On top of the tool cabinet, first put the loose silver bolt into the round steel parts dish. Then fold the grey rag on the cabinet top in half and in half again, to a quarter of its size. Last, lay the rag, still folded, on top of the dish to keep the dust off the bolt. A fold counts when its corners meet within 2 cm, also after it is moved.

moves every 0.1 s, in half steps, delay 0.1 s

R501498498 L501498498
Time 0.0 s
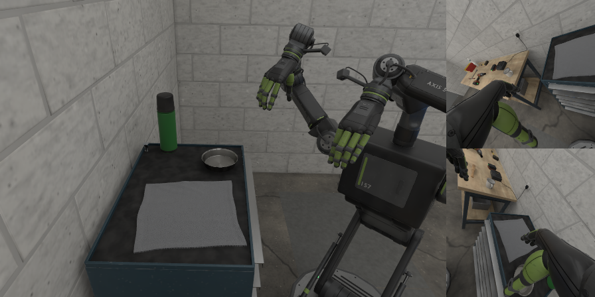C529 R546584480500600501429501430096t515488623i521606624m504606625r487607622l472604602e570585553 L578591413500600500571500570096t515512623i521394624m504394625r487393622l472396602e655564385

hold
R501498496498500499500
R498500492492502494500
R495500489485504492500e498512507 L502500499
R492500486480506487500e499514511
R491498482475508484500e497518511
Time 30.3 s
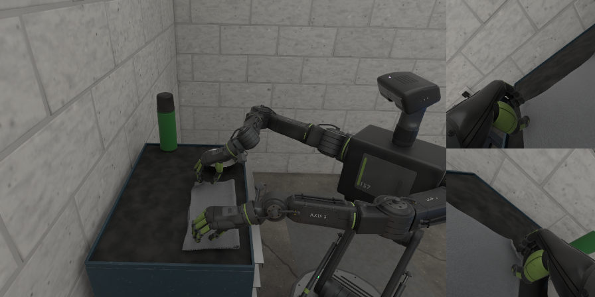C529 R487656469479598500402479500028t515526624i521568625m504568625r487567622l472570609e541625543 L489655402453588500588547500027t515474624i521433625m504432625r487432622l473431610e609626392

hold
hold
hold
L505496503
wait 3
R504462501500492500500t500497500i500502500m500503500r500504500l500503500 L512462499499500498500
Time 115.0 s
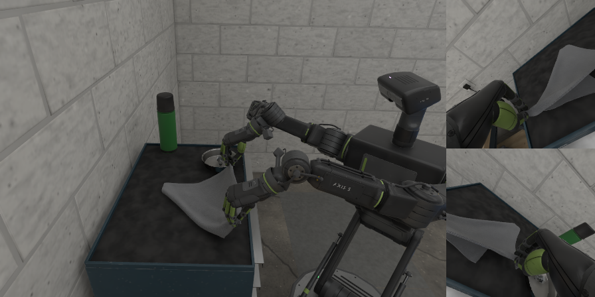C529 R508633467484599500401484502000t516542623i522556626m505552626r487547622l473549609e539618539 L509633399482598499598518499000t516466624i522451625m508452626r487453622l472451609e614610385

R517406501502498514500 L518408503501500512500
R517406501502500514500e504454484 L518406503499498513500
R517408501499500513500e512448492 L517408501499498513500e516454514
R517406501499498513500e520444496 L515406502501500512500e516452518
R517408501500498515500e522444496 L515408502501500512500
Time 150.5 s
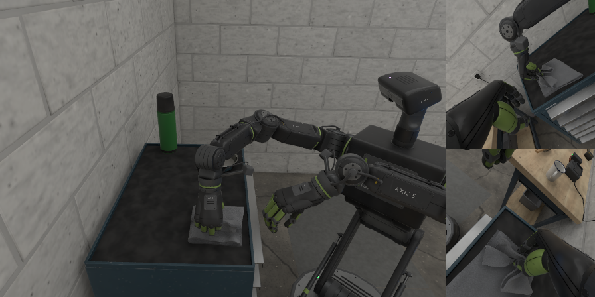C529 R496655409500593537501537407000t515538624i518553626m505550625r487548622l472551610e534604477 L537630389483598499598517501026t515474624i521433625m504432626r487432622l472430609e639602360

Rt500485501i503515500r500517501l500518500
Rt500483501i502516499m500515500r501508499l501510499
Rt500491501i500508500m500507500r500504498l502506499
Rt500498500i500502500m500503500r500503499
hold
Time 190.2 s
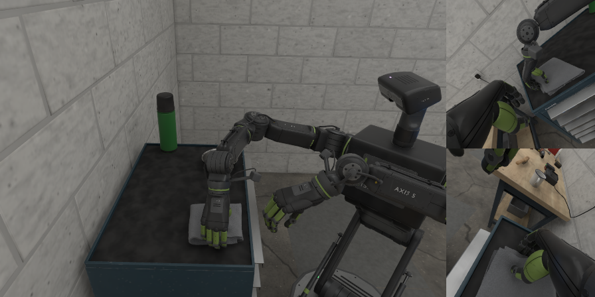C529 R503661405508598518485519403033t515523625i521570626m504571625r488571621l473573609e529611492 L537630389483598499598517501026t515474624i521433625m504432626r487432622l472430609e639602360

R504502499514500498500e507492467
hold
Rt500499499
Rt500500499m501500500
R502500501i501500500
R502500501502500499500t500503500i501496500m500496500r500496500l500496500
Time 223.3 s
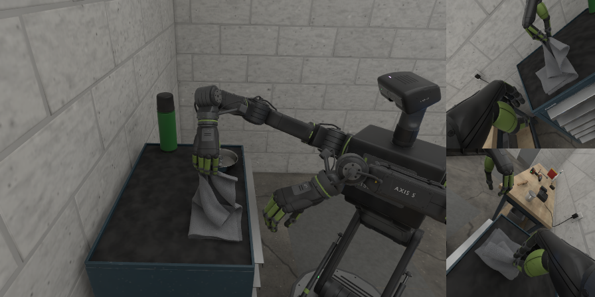C529 R493624434500600508501508400000t516536625i522550626m502547626r488547622l473549609e532604509 L537630390483598499598517501026t515474624i521433625m504432626r487432622l472430609e639602360

R497516453507500502500
R498516457505500503500
R499518461504500501500
R498518465506500500500
R499516467
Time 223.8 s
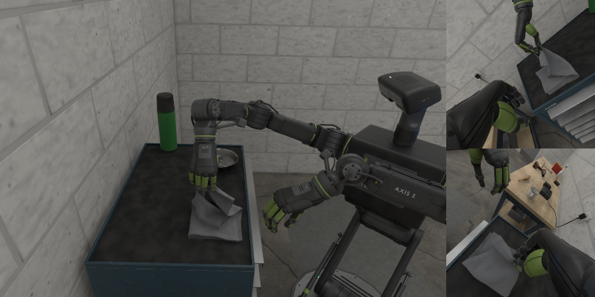C529 R492629422500599514501514401000t516536625i522550626m502547626r488547622l473549609e531602497 L537630389483598499598517501026t515474624i521433625m504432626r487432622l472430609e639602360

R500516471504500501500
R501508483
hold
hold
hold
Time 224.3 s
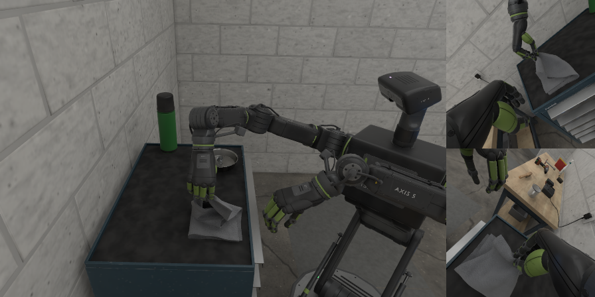C529 R491632417500599517501517401000t516536625i522550626m502547626r488547622l473549609e532603490 L537630389483598499598517501026t515474624i521433625m504432626r487432622l472430609e639602360

hold
hold
hold
hold
hold
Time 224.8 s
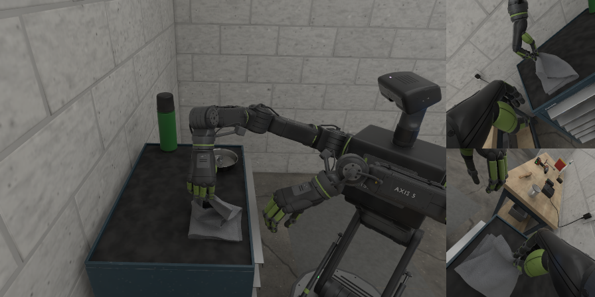C529 R491632417500599517501517401000t516536625i522550626m502547626r488547622l473549609e532603490 L537630389483598499598517501026t515474624i521433625m504432626r487432622l472430609e639602360

hold
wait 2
R503494503
R505482517498500501500
R507468533496500499500
R508460541494500500500
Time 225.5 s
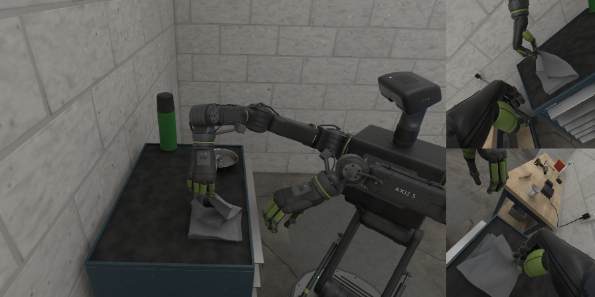C529 R491630420499599516501516401000t516536625i522550626m502547626r488547622l473549609e532603491 L537631389483598499598517501026t515474624i521433625m504432626r487432622l472430609e639602360

R508458543494500500500
R508458541494500500500
R507458540494500500500
R507462538496500499500e508488527
R506462536496500499500
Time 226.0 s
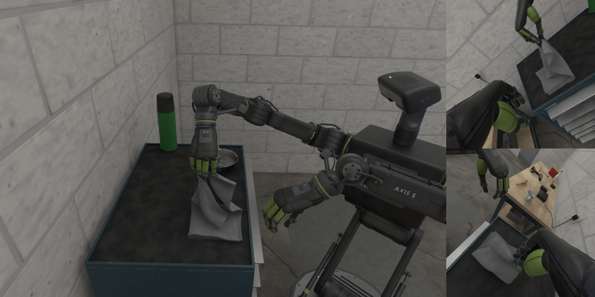C529 R492620431500600510501510400000t516536625i522550626m502547626r488547622l473549609e532601501 L537630389483598499598517501026t515474624i521433625m504432626r487432622l472430609e639602360

R505466534496500499500
R505468532496500501500
R506470527498500501500
R505474526498500501500
R504484515498500501500
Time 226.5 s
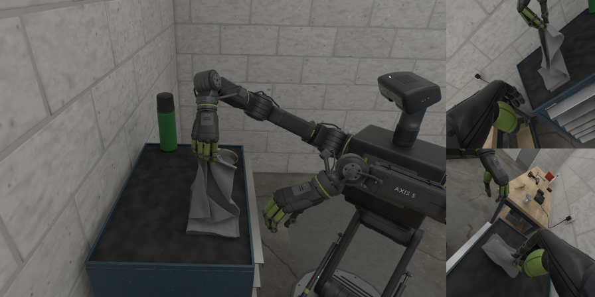C529 R493612439500600506501506400000t516536625i522550626m502547626r488547622l473549609e533599507 L537630389483598499598517501026t515474624i521433625m504432626r487432622l472430609e639602360

R505492505
hold
hold
hold
hold
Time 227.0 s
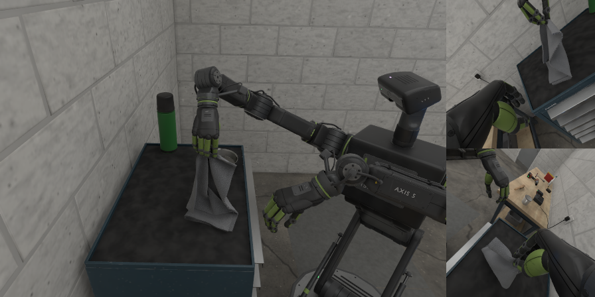C529 R493611440500600506501506400000t516536625i522550626m502547626r488547622l473549609e534599509 L537630389483598499598517501026t515474624i521433625m504432626r487432622l472430609e639602360

hold
hold
hold
hold
hold
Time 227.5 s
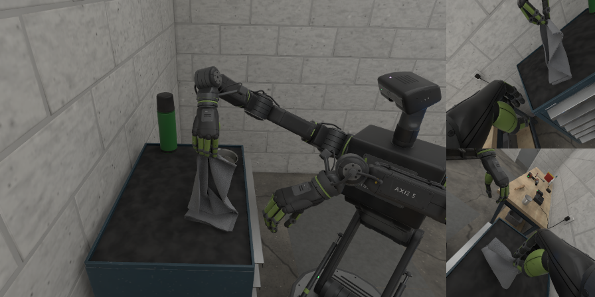C529 R493611440500600506501506400000t516536625i522550626m502547626r488547622l473549609e534599509 L537630389483598499598517501026t515474624i521433625m504432626r487432622l472430609e639602360

hold
hold
hold
hold
hold
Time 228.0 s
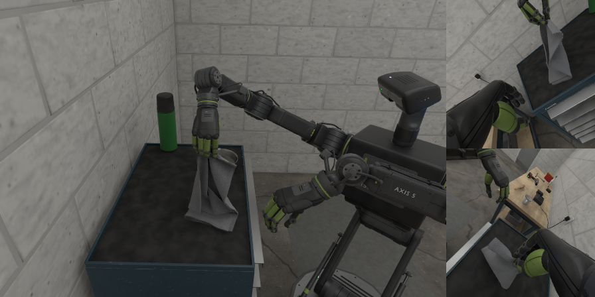C529 R493611440500600506501506400000t516536625i522550626m502547626r488547622l473549609e534599509 L537630389483598499598517501026t515474624i521433625m504432626r487432622l472430609e639602360

hold
hold
hold
hold
hold
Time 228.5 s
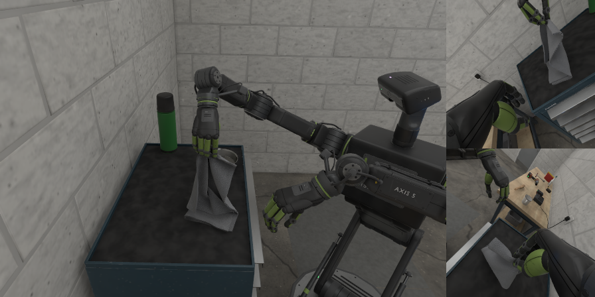C529 R493611440500600506501506400000t516536625i522550626m502547626r488547622l473549609e534599508 L537630389483598499598517501026t515474624i521433625m504432626r487432622l472430609e639602360

hold
hold
hold
hold
hold
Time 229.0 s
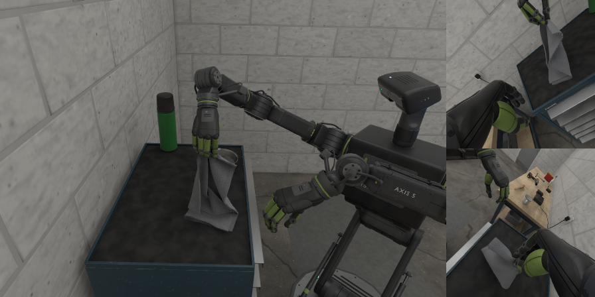C529 R493611440500600506501506400000t516536625i522550626m502547626r488547622l473549609e534599509 L537630389483598499598517501026t515474624i521433625m504432626r487432622l472430609e639602360

hold
hold
hold
hold
hold
hold
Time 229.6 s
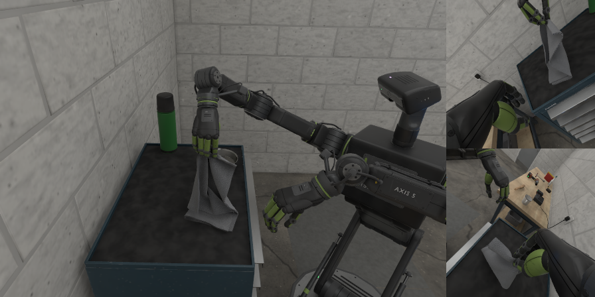C529 R493611440500600506501506400000t516536625i522550626m502547626r488547622l473549609e534599509 L537630389483598499598517501026t515474624i521433625m504432626r487432622l472430609e639602360

hold
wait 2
L480512518502514508500t500496500i500505500m500506500r500505500l500505500
L456526535504528513500
R502498499 L446534543504532515500t500496500i500505500m500506500r500505500l501505500
L446532543505532517500t500499500i500501500m500501500r500503500
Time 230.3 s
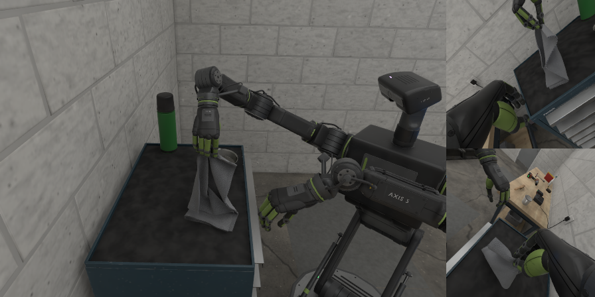C529 R493611440500600506501506400000t516536625i522550626m502547626r488547622l473549609e534599509 L532633393478598502597522491020t515471624i521436626m504437626r487435622l472434609e636606360

L446532543505534517500t500494499i500504499m500502499
L448530542505534517500t500498500i500501500m500501500
L446532544505530517500t500496499i500503499m500502499
L444534545504526515500t500502500i500499500m500499500e450544552
L445538547503518510500t500501500m500499500e449520562
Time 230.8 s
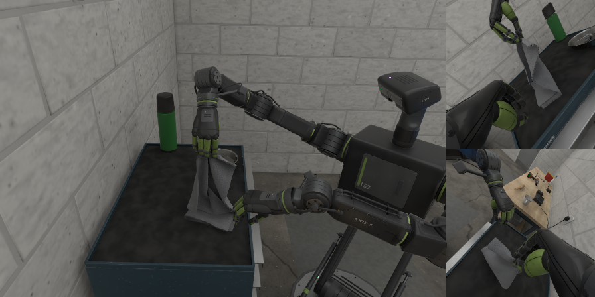C529 R493611440500600506501506400000t516536625i522550626m502547626r488547622l473549609e534598508 L516643405467593515586536464012t515466624i521440625m504440625r487438622l473436609e624623367

L447538546e449510571
L454534542499502502500e456512571
L464530535e462518565
L476530524e477518550
L485530515
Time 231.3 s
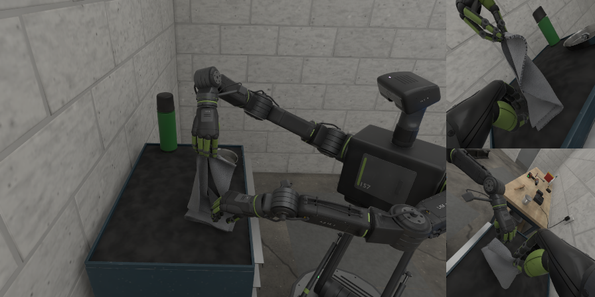C529 R493611440500600506501506400000t516536625i522550626m502547626r488547622l473549609e534598508 L502653417464592519581540457014t515467624i521439625m504439625r487438622l473436609e612627384

L495516505
hold
hold
hold
hold
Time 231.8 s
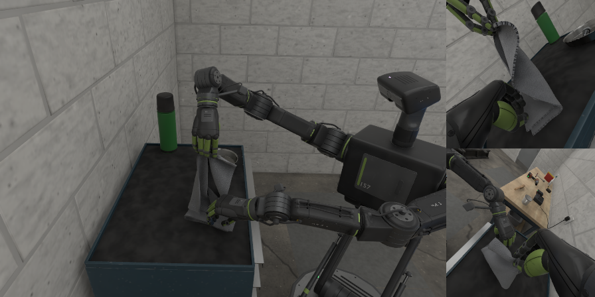C529 R493611440500600506501506400000t516536625i522550626m502547626r488547622l473549609e534598508 L499657418464592518581540458014t515467624i521439625m504439625r487438622l473436609e610629388

hold
hold
L504500501
L504504501
L504506501
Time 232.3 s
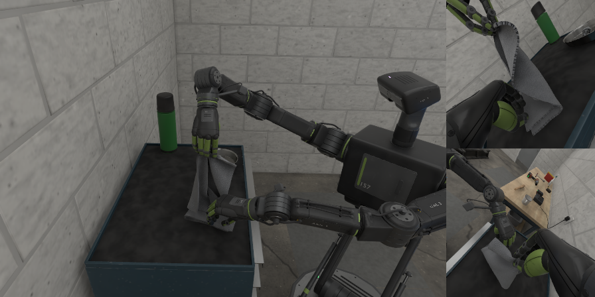C529 R493611440500600506501506400000t516536625i522550626m502547626r488547622l473549609e534598508 L499657418464592518581540458014t515467624i521439625m504439625r487438622l473436609e610629388

L504506501
L504506501
L506506500502500501500
L506506500
L504506499
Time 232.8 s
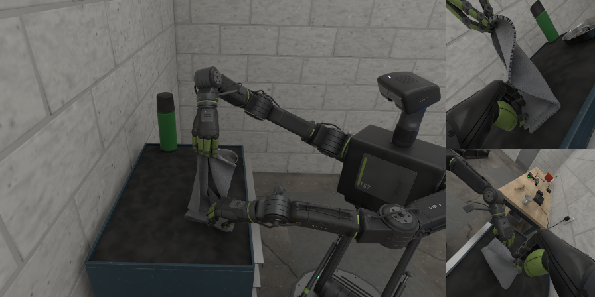C529 R493611440500600506501506400000t516536625i522550626m502547626r488547622l473549609e534598508 L499660419464591519581541458014t515467624i521439625m504439625r487438622l473436609e610631388

L504504499t499500501
L504496501t499501501
hold
hold
Lt500502501
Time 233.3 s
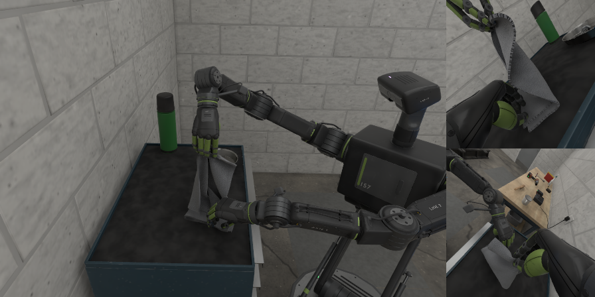C529 R493611440500600506501506400000t516536625i522550626m502547626r488547622l473549609e534598508 L499660419464591519581541458012t515466624i521439625m504439625r487438622l473436609e610632388

hold
hold
Lt500503500
hold
hold
hold
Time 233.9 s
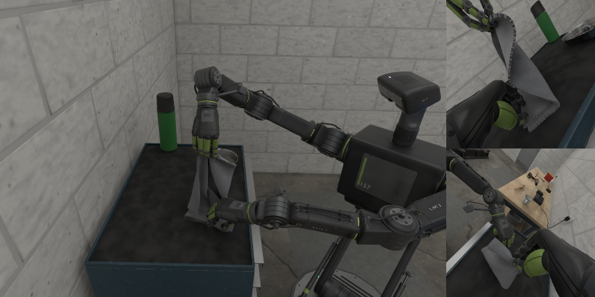C529 R493611440500600506501506400000t516536625i522550626m502547626r488547622l473549609e534598508 L499660418464591519581541458013t515467624i521439625m504439625r487438622l473436609e610632388

hold
R501500504 L509498487t499503501
R498504509498500501500 L513498473
R497506511 L513500467
R497506511496500501500 L514500469e508496483
R497508511 L513500467e506490484
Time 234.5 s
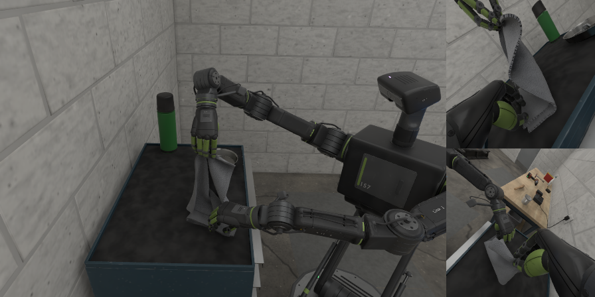C529 R492612442500600505501505400000t516536625i522550626m502547626r488547622l473549609e534600510 L501660413464591520581541458013t515467624i521439625m504439625r487438622l473436609e612632385

R496508514498500499500 L513498467e506498486
R496510514498500499500 L514498469t500504500
R496512514496500501500 L514500469
R496514516496500501500 L513500467
R494512516496500501500 L513498471t499504501
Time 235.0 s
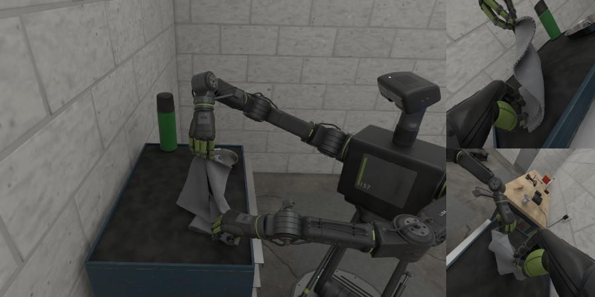C529 R490616445500600501501501400000t516536625i522550626m502547626r488547622l473549609e533603514 L504660405464591519581541458013t516467624i521439625m504439625r487438622l473436609e615632379

R499506511 L509498481
R501500504
Lt499502500r500504500l500504500
Lt500496499i500502500m500502500r500505500l500506500
Lt500493498i500503499m500502499
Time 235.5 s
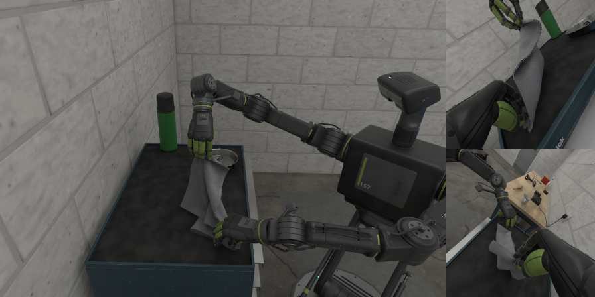C529 R488617447500600500501500400000t516536625i522550626m502547626r488547622l473549609e533604516 L505660401464591519581541458013t516467624i521439625m504439625r487440622l473438609e616632377

Lt500493498
Lt500496499m500501499r500502500
Lt499506502i500497501m500498501r500495500l500495500
hold
Li500498501
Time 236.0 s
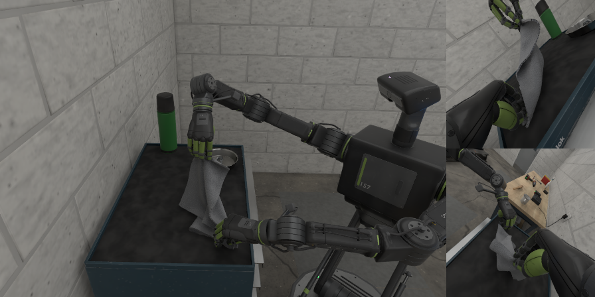C529 R488617447500600500501500400000t516536625i522550626m502547626r488547622l473549609e533604516 L504660401464591519581541458008t515463623i521440625m504440625r487441622l473439609e616632377

Lt500505501
hold
Lt500505501
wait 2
R501516516498500499500
R497536534496500499500
R494546543496500499500 Lt499504501
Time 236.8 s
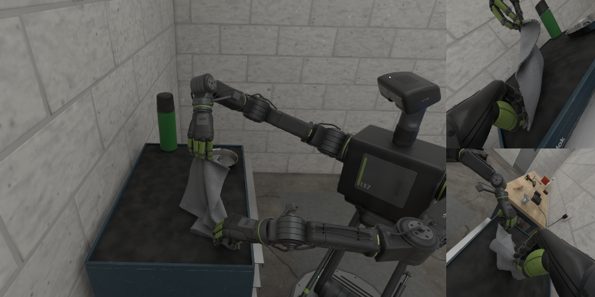C529 R488619448500600500501500400000t516536625i522550626m502547626r488547622l473549609e533605517 L505660401464591519581541458013t515467624i521439625m504439625r487438622l473437609e616632377

R496546543496500499500
R500546537494500500500
R502546535494500502500
R504546536496500501500
R506548536496500499500
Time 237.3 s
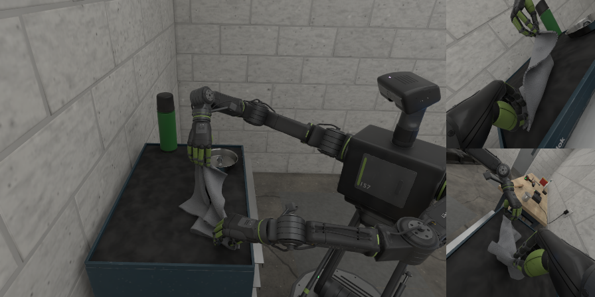C529 R487632459500600495501495400000t516536625i522550626m502547626r488547622l473549609e535615530 L505660402464591519581541458013t515467624i521439625m504439625r487438622l473437609e616632377

R509548531494500500500
R508546529494500500500
R509542524494500500500
R512538520494500500500
R513534515494500502500 Lt500503501
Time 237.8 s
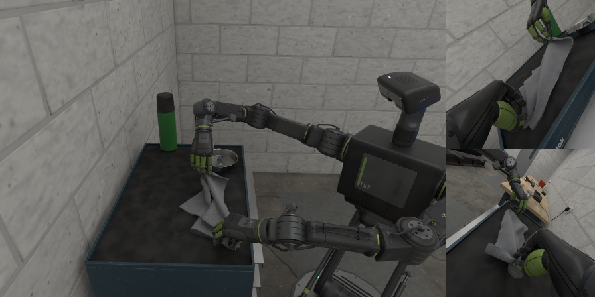C529 R488645467501599490501490401000t516536625i522551626m502547626r488547622l473549609e539623540 L505660401464591519581541458013t515467624i521439625m504439625r487438622l473437609e616632377

R512530513494500502500
R509518508
hold
hold
hold
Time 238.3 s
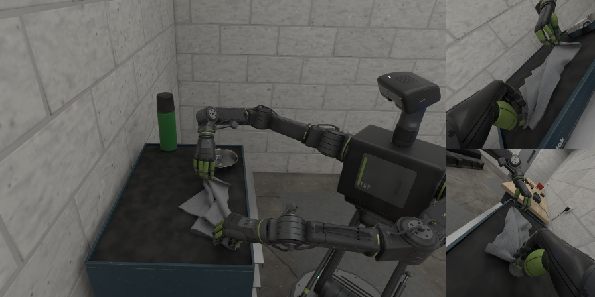C529 R490652469500599486501486401000t516536625i522551626m502547626r488547622l473549609e542626545 L505660401464591519581541458013t515467625i521439625m504439625r487438622l473437609e616632377

Lt500504501
hold
Rt504535483i497478489
Rt502525489i498488494m502497496r499504500l499505501
Rt500504497i500506500m501510499r498514501l498511501
Rt499489500i500516500m500520501r500520500l499518501
Rt500485501i500516500m501514500r500515500l501517499
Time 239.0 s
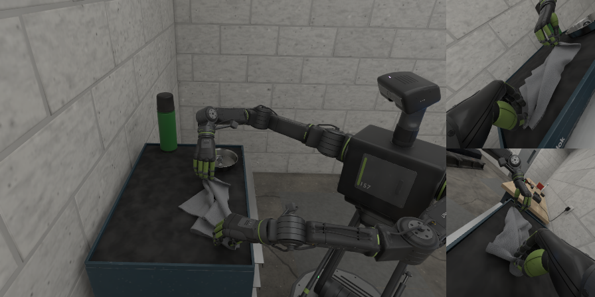C529 R489652469500599486501486401000t515538624i521554626m503551625r487552622l472554610e542626545 L505660401464591519581541458013t515467625i521439625m504439625r487438622l473437609e616632377

Rt500485501i500514499m502514499r501508499
Rt500494500i500506499m501506499r501505500l501505499
Rt500499500i500501500
Rr500502500l500501500
Lt499504500
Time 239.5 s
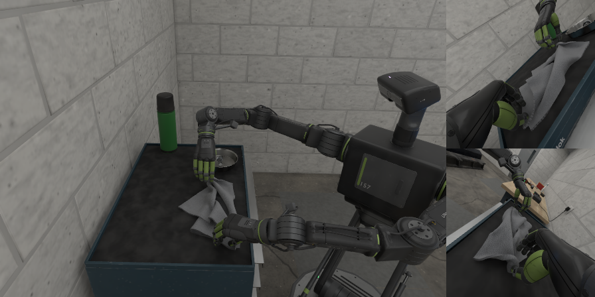C529 R489652469500599486501486401032t515523624i521570625m504570625r488569622l472571609e542626545 L505660401464591519581541458013t515467625i521439625m504439625r487438622l473437609e616632377

Rm500499500
hold
hold
R498468492502506499500
R491446484504514499500
R484456471504522499500e487474477
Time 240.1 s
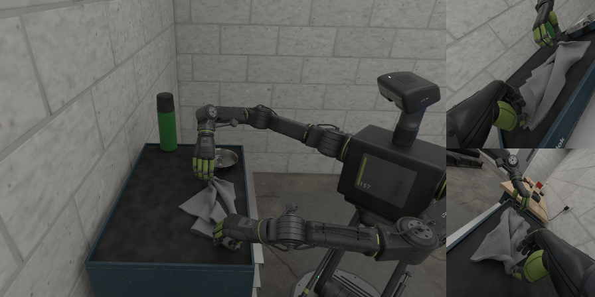C529 R489648468500599486498487401031t515524624i521569626m504569625r487570622l473572609e542626545 L505660402464591519581541458014t515468624i521439625m504439625r487438622l473437609e616632377

R477484463506530498500e485478475 Lt500503501
R472496460506534498500
R472502460508534498500
R473508458508534500500
R473514458508534500500 Lt500503501
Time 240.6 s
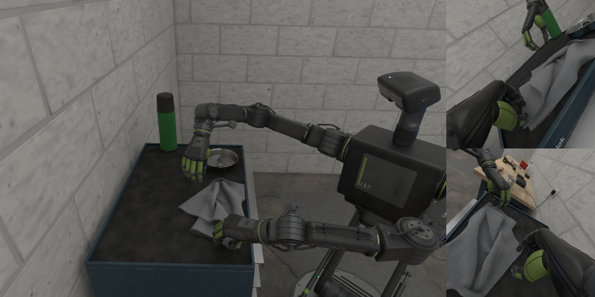C529 R481645459499600493470493405031t515524624i521569626m504569625r487570622l473572609e538621538 L505660401464591519581541458014t515468624i521439625m504439625r487438622l473437609e616632377

R474520460506532498500
R472524460506532498500
R474524462508532498500
R478520467506528500500
R488510480504518501500
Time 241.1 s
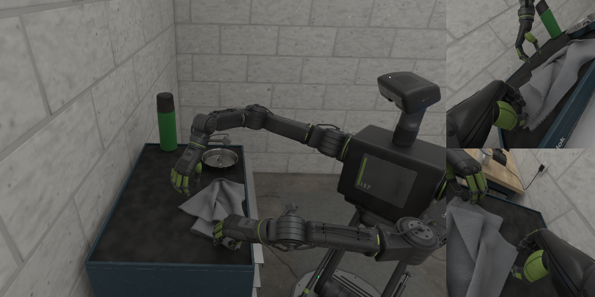C529 R474651448501600499443500418031t515524624i521569626m504569625r487570622l473572609e533618528 L505660401464591519581541458013t515467624i521439625m504439625r487438622l473437609e616632377

R498500494
hold
hold
R499508484502496499500
R495522468505492496500
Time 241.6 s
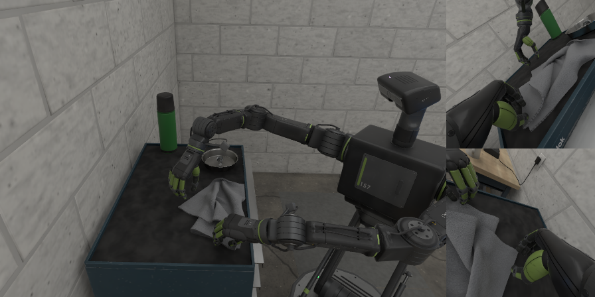C529 R472653446500600500439501421031t515524624i521569626m504569625r487570622l473572609e532617525 L505660401464591519581541458014t515467625i521439625m504439625r487438622l473437609e616632377

R496534472e488498466
R501536487502498499500
R502522499
R502508501500500500500
Lt499503501
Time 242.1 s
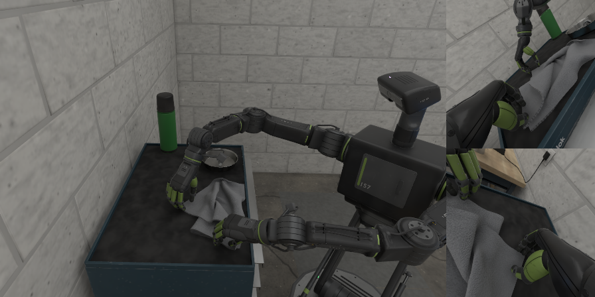C529 R471660442502600503442504419031t515524624i521569626m504569625r487570622l473572609e531618520 L505660401464591519581541458013t515467625i521439625m504439625r487438622l473437609e616632377

hold
hold
R504498501 Lt499502500
R504502501
R502504501
R502504501
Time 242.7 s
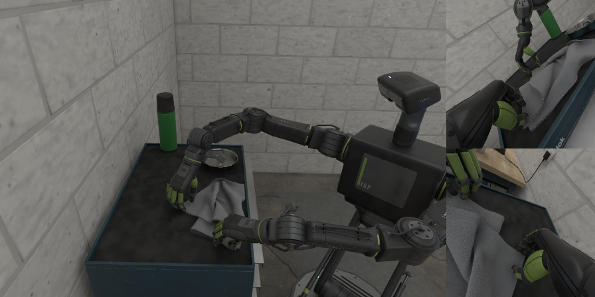C529 R471661442502600503442504418031t515524624i521569626m504569625r487570622l473572609e531618520 L505660401464591519581541458013t515467624i521439625m504439625r487438622l473437609e616632377

R502502499
R504502499
R504504499
Rm500501501
R502502501
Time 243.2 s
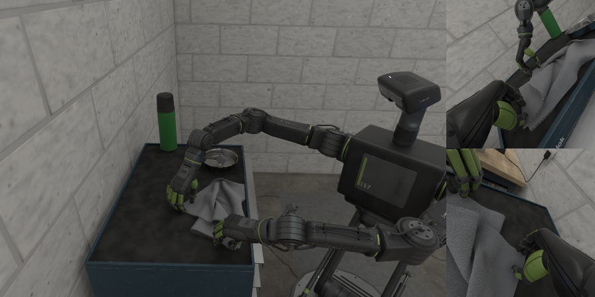C529 R471662442502600503442504419030t515524624i521569626m504569625r487570622l473572609e530618520 L505660401464591519581541458013t515467624i521439625m504439625r487438622l473437609e616632377

R502504501 Lt500503501
hold
Ri500501500
Rm500502501
Rt500501500 Lt500503500
Ri500501500
Rm501503501
Rt500505500i500495500m500496501r500495500l500495500
Rm500496500
Rt500505500i500495500m500495500r500495500l500495500
Rt500505500i500495500m500495500r500495500l500495500
Ri500495500r500495500l500495500
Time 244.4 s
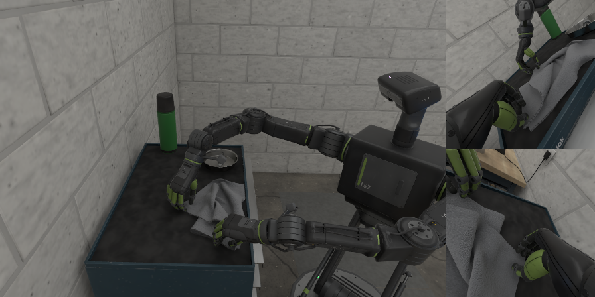C529 R471662442502600503442503418021t515529624i521564625m504564625r487565622l472567609e530618520 L505660401464591519581541458013t515467624i521439625m504439625r487438622l473437609e616632378

Rt500505500i500495500m500496500r500495500l500495500
Rt500505500i500495500m500496500r500495500l500495500
R502506501t500505500i500495500m500496501r500495500l500495500
Rt500506500i500495500m500496501r500494500l500494500 Lt500502501
R504504501t500506500i500494500m500496501r500494500l500494500
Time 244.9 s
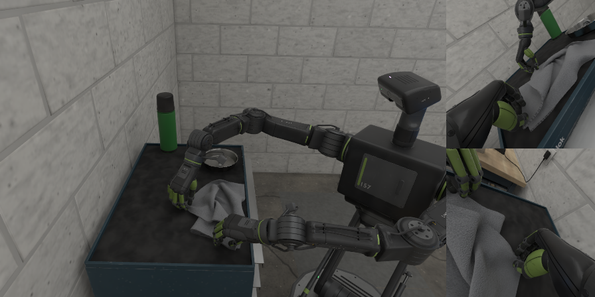C529 R471662442502600503442503418008t515535625i521557626m504557625r487557622l472559609e530618520 L505660401464591519581541458013t515467624i521439625m504439625r487438622l473437609e616632378

Rt500507500i500494500m500495500r500494500l500494500
Rt500509499i500493499m500494500r500494500l500494500
Rt500505499i500493498m500494500
Rt500506498i500495499
R503506503t501519493i498489496m500495497
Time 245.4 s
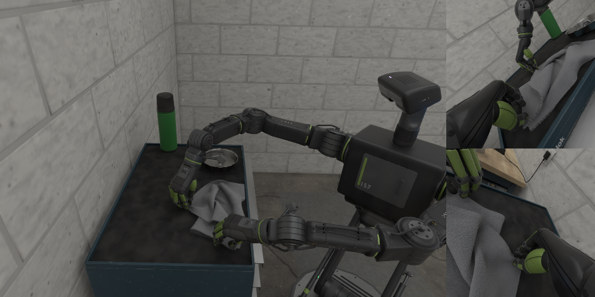C529 R471662442502600503442503418001t515536626i522553626m504552627r487548622l472550610e530618520 L505660401464591519581541458013t515467624i521439625m504439625r487438622l473437609e616632378

Rt503533487i497483493m501493495
Rt505543479i497478490m501490494
R502504501 Lt501503501
Ri493483491
Rt506539480i495480490
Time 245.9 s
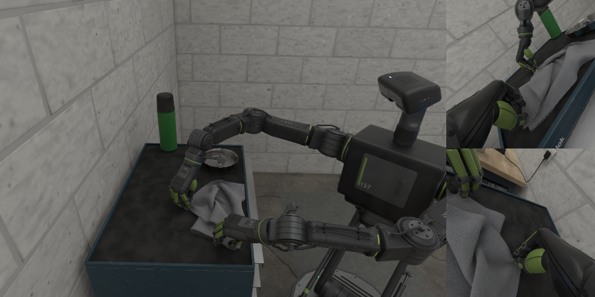C529 R472662442502600503442504418000t513540625i523549625m504551626r487547622l472549609e530618520 L505660401464591519581541458013t515467624i521439625m504439625r487438622l473437609e616632378

hold
R502504501
hold
R502484501
R505454503500502500500
R510430505499510502500 Lt500503500
